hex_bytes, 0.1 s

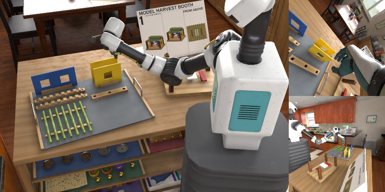R -160 852 1346, 16 98 6, -38 0 92, 26, tips 15 26 124, 21 67 125, 4 67 125, -12 68 122, -28 70 109. Base. Camera 1076, -1 64 77, 100 2 0

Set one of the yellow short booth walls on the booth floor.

83085383D800800800BA2800800800800800800800800800800800800800800800800800800
